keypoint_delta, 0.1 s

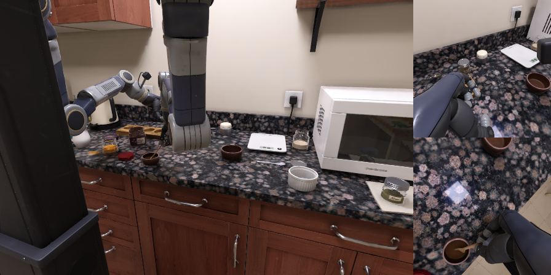R -169 313 791, -63 77 9, 76 63 -15, 0, tips 15 40 124, 16 55 125, 6 45 63, -10 42 56, -22 41 51. L -162 258 929, 47 83 -30, -53 0 -85, 22, tips 17 -21 106, 17 -72 108, 6 -44 74, -10 -41 66, -22 -39 59. Base. Camera 409, 0 35 94, 100 1 0

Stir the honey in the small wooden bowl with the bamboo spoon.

R510502502497496501504502499t502509497i501491497m500500500r500500500l500500500 L500500500498500497503500504t500500500i500500500m500500500l500500499 B500500500
